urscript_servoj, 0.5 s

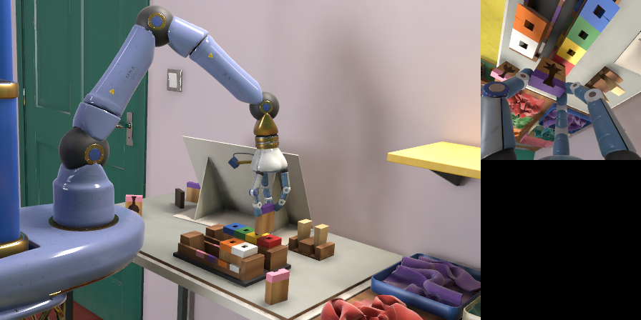R joints 6 25 -31 109 11 43 -44, 438 -262 180, 5 -14 -99, 100 3 5, 35, tips 0 -56 149, 8 7 148, -8 7 148. Torso joints 575. Base. Camera -635 -1109 574, 73 65 -20, 68 -74 6
servoj([0.1130, 0.4427, -0.5446, 1.8971, 0.1986, 0.7447, -0.7622])
rq_move(192)
set_thumb([0.000, -0.056, 0.149])
set_index([0.008, 0.007, 0.148])
set_middle([-0.008, 0.007, 0.148])
set_torso([0.575])
set_base([0.000, 0.000, 0.0000])

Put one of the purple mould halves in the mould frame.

servoj([-0.0889, 0.2507, -0.5998, 2.2468, 0.0601, 0.5869, -0.5386])
rq_move(219)
set_thumb([0.000, -0.042, 0.148])
set_index([0.004, -0.002, 0.144])
set_middle([-0.005, -0.002, 0.145])
set_base([0.000, 0.000, -0.0001])
